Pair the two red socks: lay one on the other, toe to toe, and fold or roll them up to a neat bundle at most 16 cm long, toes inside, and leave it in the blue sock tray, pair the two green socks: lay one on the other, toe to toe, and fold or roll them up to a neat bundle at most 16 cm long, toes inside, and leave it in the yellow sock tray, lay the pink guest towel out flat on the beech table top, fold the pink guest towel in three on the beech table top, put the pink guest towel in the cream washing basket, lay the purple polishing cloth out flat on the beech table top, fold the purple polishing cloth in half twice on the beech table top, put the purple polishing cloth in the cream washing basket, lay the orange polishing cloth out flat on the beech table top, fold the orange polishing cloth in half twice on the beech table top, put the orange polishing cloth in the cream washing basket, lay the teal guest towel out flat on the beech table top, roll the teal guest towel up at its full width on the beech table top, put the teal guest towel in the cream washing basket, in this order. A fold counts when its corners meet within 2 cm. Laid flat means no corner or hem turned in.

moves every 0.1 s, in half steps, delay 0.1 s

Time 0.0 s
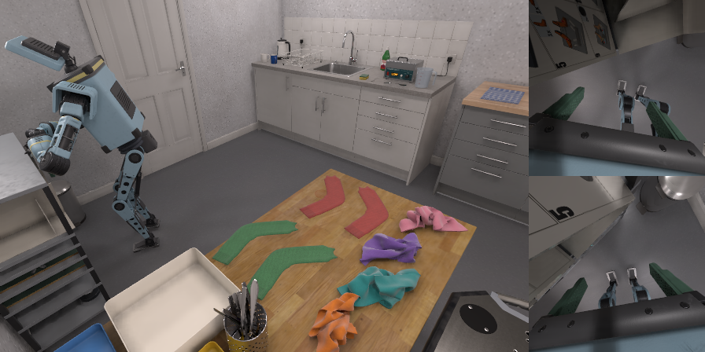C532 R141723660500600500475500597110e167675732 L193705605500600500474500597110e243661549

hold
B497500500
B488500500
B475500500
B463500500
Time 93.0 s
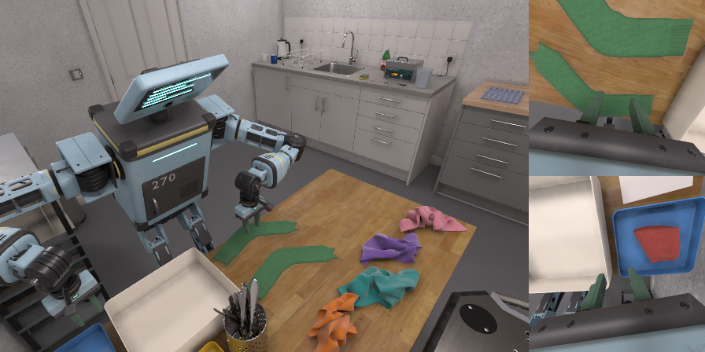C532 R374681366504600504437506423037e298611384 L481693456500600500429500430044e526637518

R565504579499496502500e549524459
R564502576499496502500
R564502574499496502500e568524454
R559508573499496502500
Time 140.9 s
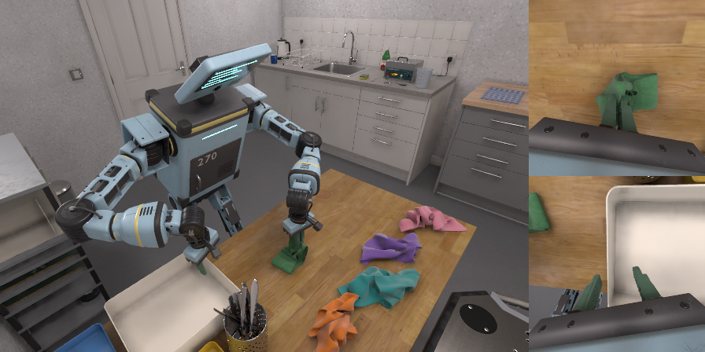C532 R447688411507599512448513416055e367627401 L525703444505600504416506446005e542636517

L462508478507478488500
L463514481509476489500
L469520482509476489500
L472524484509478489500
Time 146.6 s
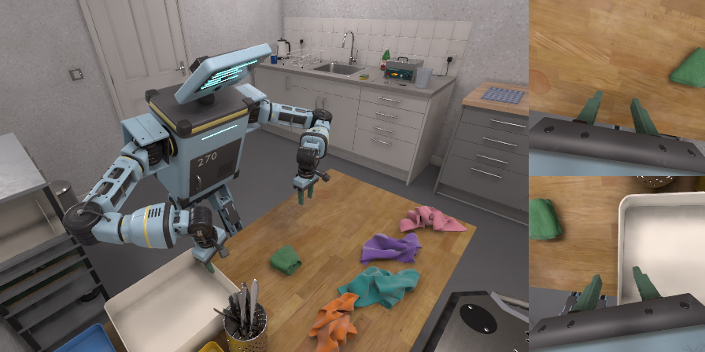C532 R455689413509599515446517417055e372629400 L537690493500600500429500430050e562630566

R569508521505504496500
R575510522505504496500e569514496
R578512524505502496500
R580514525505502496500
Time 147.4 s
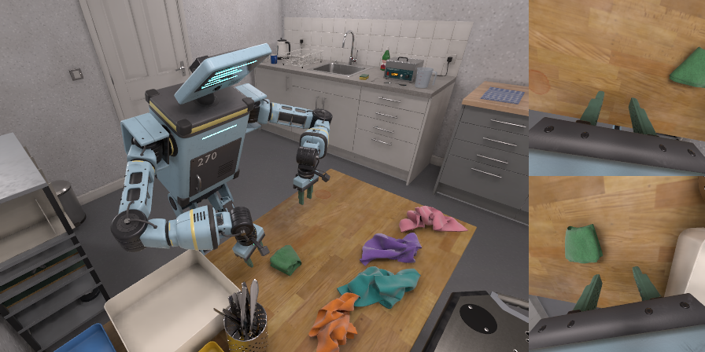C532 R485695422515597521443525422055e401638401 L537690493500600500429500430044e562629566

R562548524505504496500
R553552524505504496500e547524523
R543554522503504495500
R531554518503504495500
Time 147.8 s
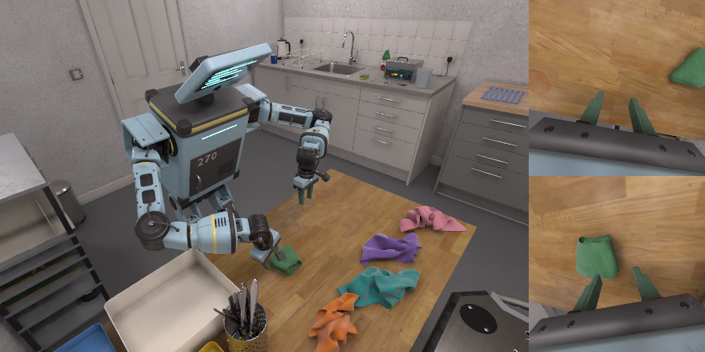C532 R500706428518595524442530425055e413644406 L537689493500600500429500430044e562629566

R523554516505504496500
R518548513505504496500
R514538508505502496500
R507522504
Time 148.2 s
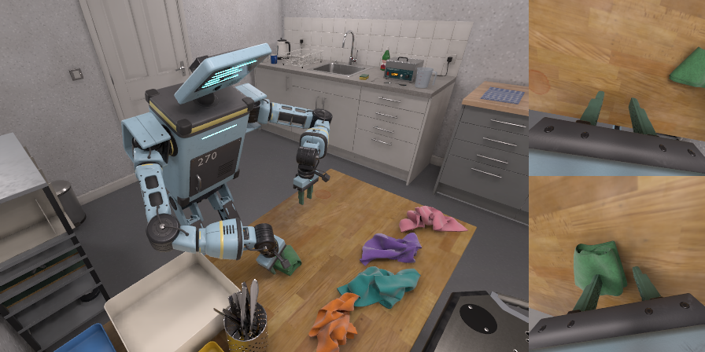C532 R505717432521594527441534427055e418650410 L537690493500600500429500430044e562629566

R502508501500502500493
R502504504
R503504506500500500493
R503502506
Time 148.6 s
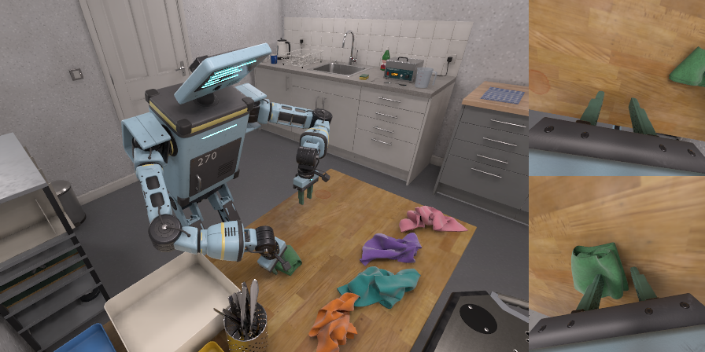C532 R506719432522594528440535428042e419652411 L537690493500600500429500430044e562629566

R504504505500500500494
R504504505
R504504505499500502490
R505504507499500502490
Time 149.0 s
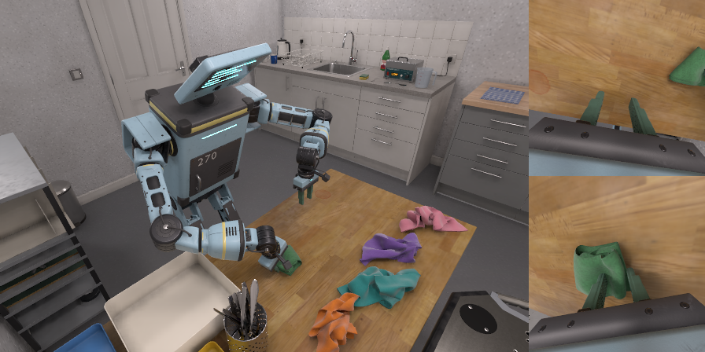C532 R507719433523593528440536428029e419652412 L537690493500600500429500430044e562629566

R504506505499500502494
R504506505
R504508505500500500492
R504508505
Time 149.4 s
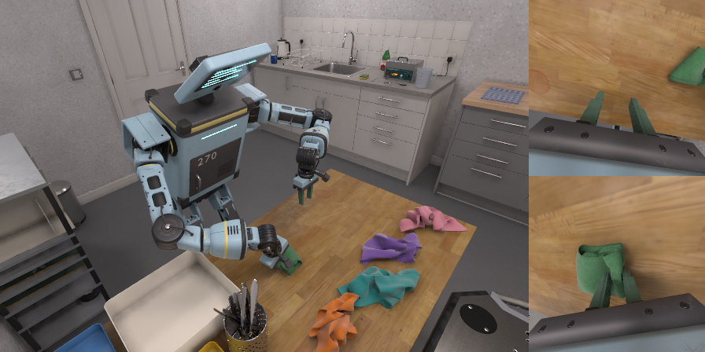C532 R508719434522594528440535428015e420652412 L537690493500600500429500430044e562629566

R503510506499500502493
R503510506499500502493
R500512504499500502495
R499512502500500500495
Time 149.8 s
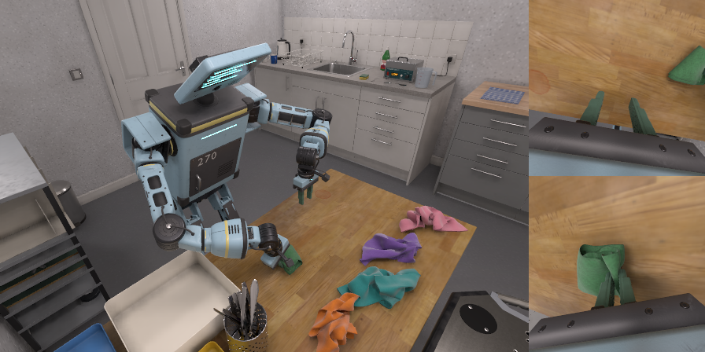C532 R509719435523594527440535428009e421652413 L537690494500600500429500430044e562629566

hold
R496512502501500503500 L501500498
hold
hold
hold
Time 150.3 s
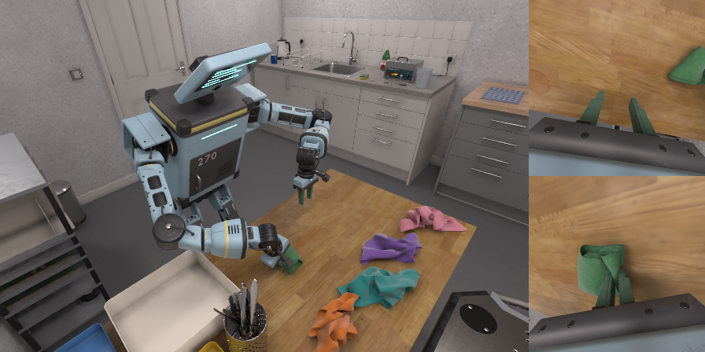C532 R509719435523593527441536428008e421652413 L537690493500600500429500430044e562629566

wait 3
R498494503494500506500
R499476506490502510500
R502456508489502512500e524468491
R507442508490502510500
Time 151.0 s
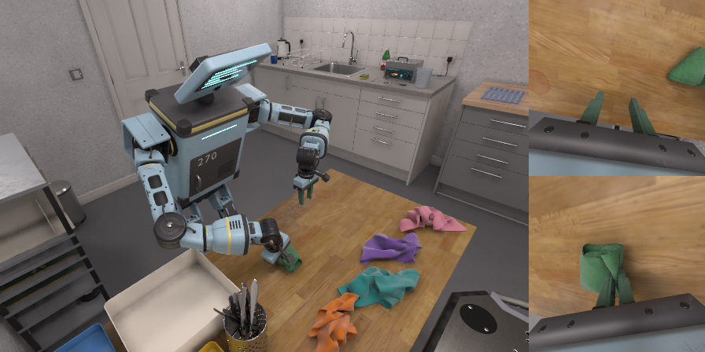C532 R509715436519595523438530427008e422651412 L537690493500600500429500430044e562629566

R508432509490502510500
R507432511490504510500
R508434514490504510500
R508440514490502510500
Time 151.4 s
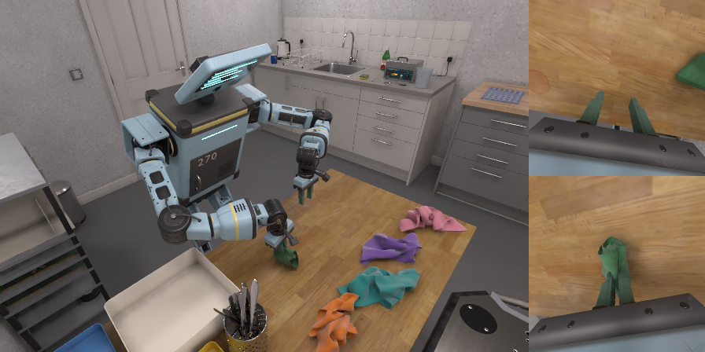C532 R510701438513598515435520427008e428643411 L537689493500600500429500430044e562630566

R505450512490502510500
R503462511491502508500e526468503
R501478505
hold
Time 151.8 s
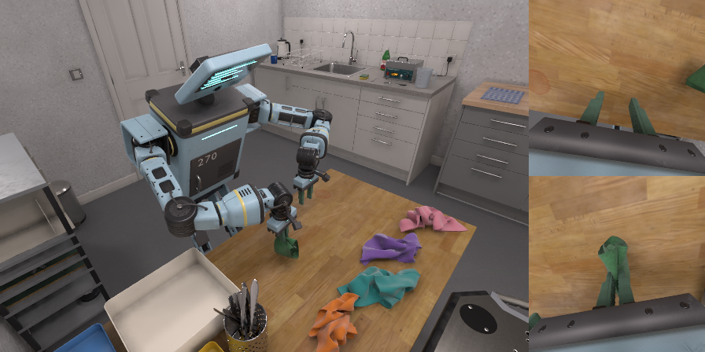C532 R512691441507599508433510426008e434636412 L537690493500600500429500430044e562630566

hold
hold
hold
hold
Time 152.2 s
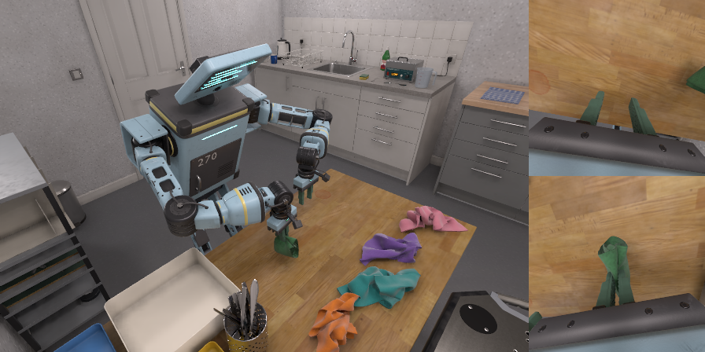C532 R512691440507599508433510426008e434635412 L537690493500600500429500430044e562630566

hold
hold
hold
hold
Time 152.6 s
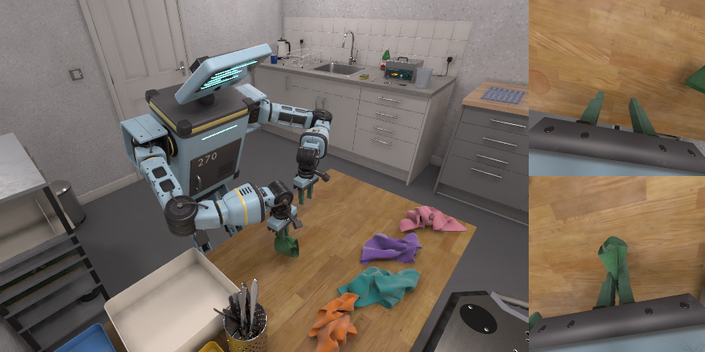C532 R512691440507599508433510426008e434635412 L537690493500600500429500430044e562630566

hold
hold
hold
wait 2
R491484504499502502500
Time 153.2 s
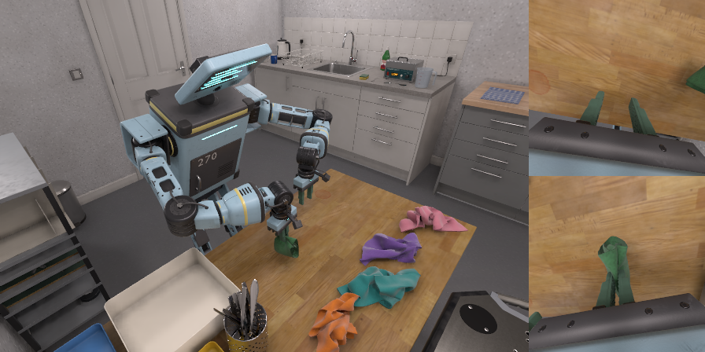C532 R512691440507599508433510426008e434635412 L537690493500600500429500430044e562630566

R483468506500502500500
R473460503
R463460500
R452460495500502500500
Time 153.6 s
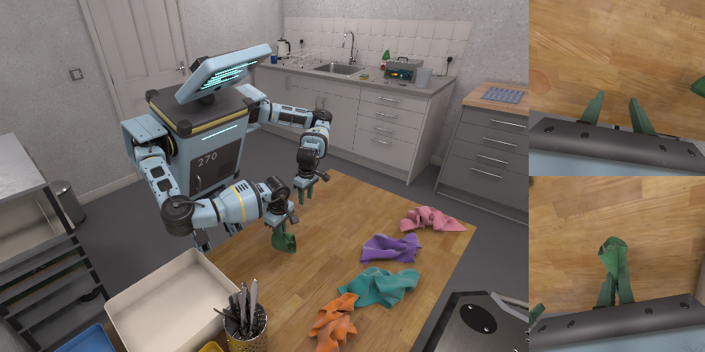C532 R508686441507599508433510427008e432633409 L537690493500600500429500430044e562630566

R445462491
R436464486502502501500
R431466483
R425470478
